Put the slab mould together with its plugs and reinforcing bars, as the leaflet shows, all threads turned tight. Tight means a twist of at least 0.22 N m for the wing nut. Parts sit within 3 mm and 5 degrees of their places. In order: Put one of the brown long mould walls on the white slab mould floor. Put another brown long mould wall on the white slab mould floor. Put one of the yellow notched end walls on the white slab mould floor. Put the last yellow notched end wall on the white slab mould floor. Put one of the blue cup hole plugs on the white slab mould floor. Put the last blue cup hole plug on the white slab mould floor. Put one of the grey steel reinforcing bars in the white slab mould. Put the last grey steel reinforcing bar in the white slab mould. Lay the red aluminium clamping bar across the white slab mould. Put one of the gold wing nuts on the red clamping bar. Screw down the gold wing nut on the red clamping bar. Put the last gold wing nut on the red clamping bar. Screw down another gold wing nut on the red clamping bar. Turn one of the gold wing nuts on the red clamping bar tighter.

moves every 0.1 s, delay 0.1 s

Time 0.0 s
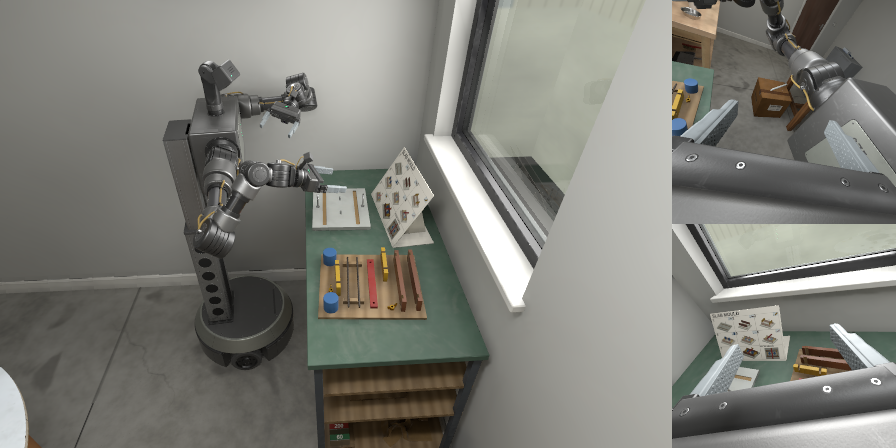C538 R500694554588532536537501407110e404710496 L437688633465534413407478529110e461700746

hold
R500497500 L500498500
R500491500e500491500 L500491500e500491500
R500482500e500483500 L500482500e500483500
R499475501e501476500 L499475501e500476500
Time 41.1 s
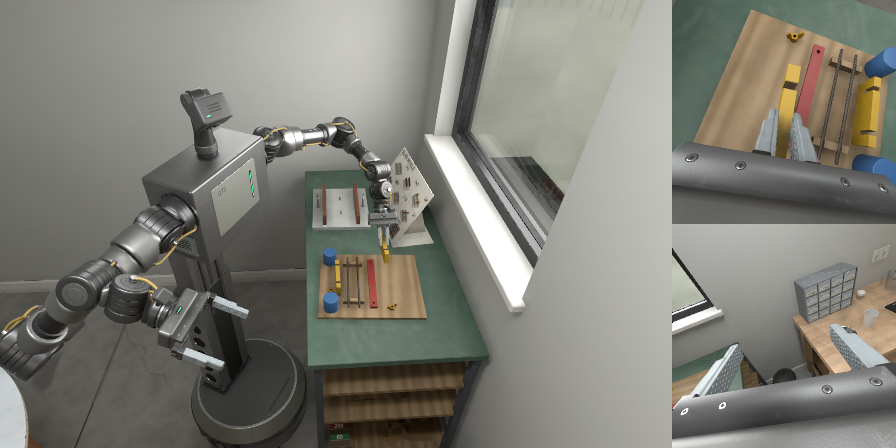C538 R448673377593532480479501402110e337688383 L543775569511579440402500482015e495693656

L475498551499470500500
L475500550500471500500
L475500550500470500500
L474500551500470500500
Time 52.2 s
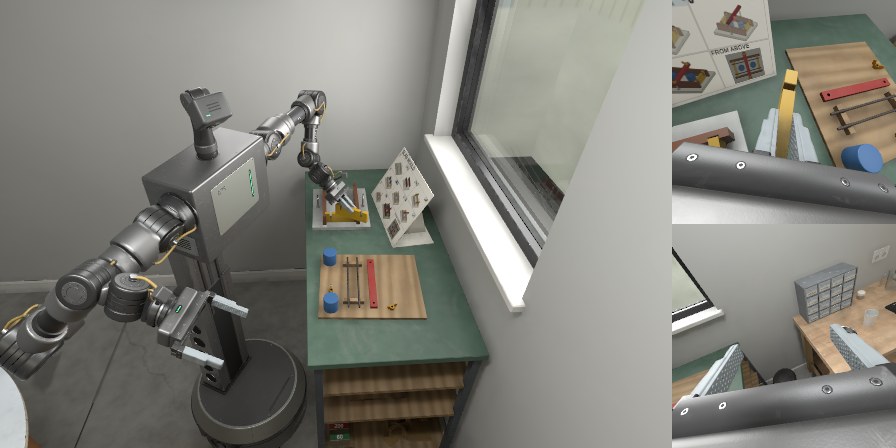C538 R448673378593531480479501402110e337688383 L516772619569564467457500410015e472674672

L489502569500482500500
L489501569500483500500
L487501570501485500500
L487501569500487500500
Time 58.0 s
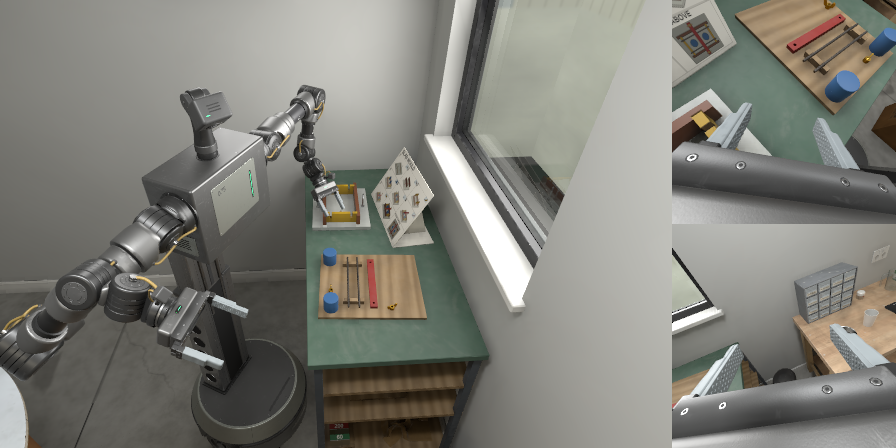C538 R448673378593532480478501402110e337688383 L497778617542568440418500443078e472670672

L491501433501525501500
L491501433501525501500
L491504438501524501500
L492509445501522501500
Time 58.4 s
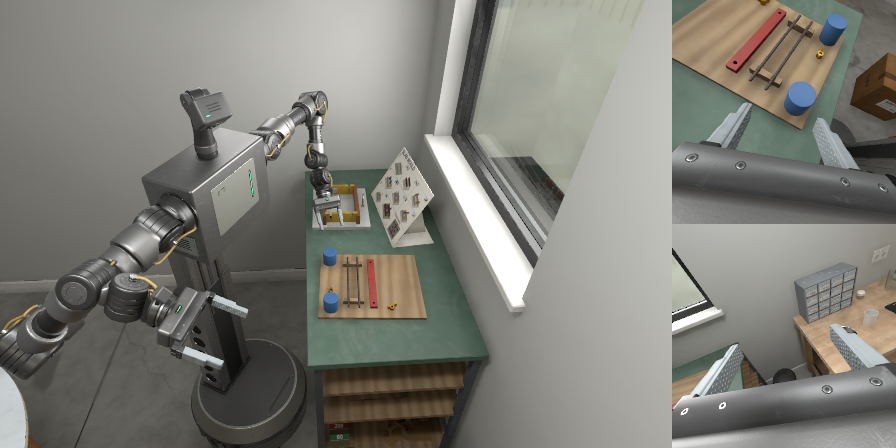C538 R448673378593532480478501402110e337688383 L493779588517569430403500477078e475679671

L494515459501516501500
L497519475500510500500
L498517489
L499510497
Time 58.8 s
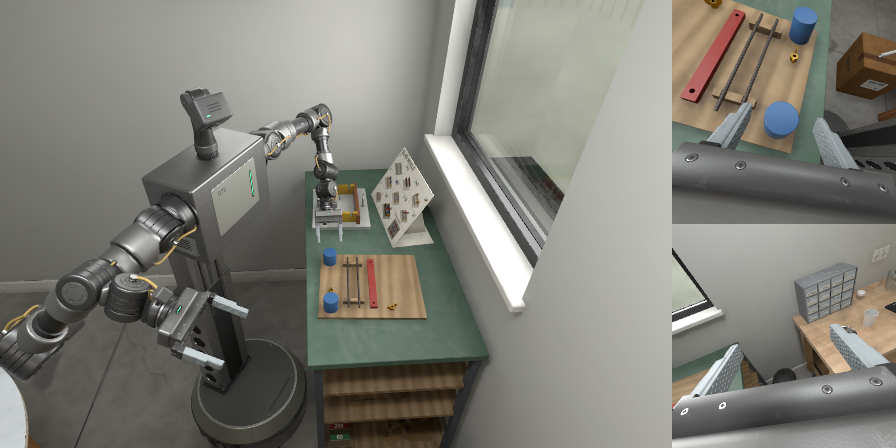C538 R448673378593532480479501402110e337688383 L491785576505570428400500493078e477690669

hold
hold
hold
L501511496501500501500
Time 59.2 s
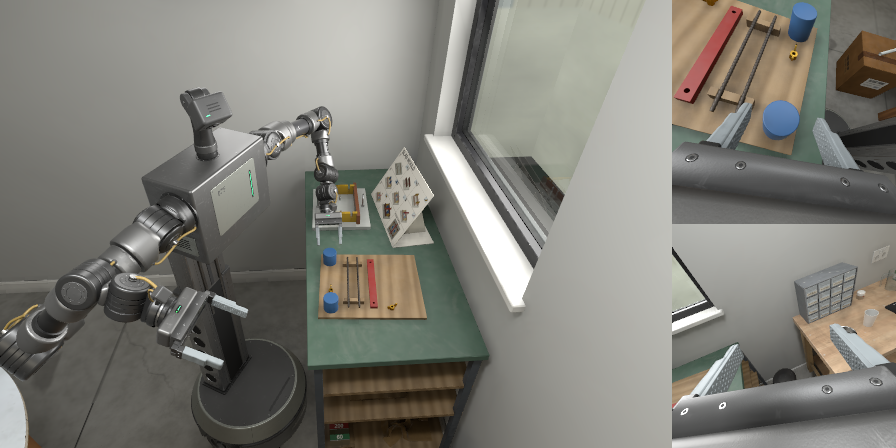C538 R448673378593531480479501402110e337688383 L491786576505569428400500493078e478692668

L501523492
L500529490
L500526492
L500516495
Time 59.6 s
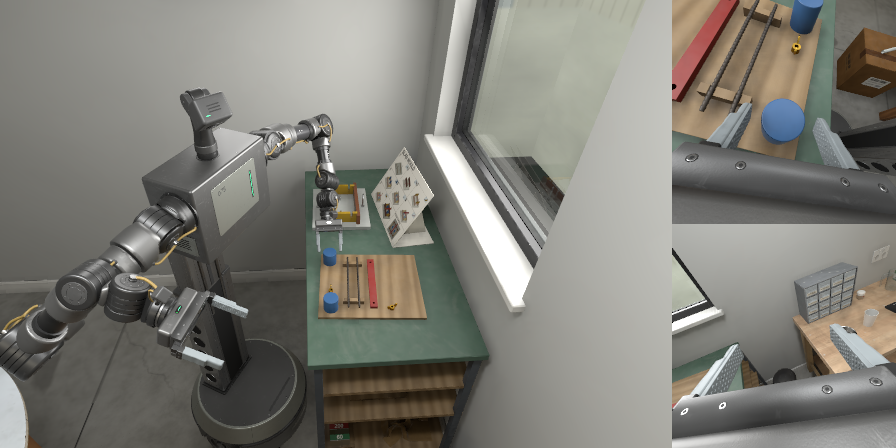C538 R448673378593532480479501402110e337688383 L491796572504570429400499493078e479702666

hold
hold
L499499500500500500460
L500500500500500500460
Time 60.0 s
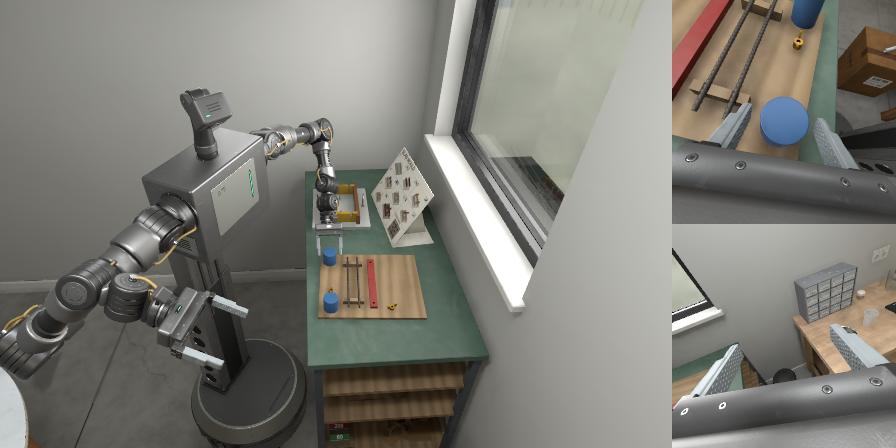C538 R448673378593531480479501402110e337688383 L491797572505570429400499493078e479704665

L500500500500500500460
hold
L500500500500500500460
L500500500500500500490
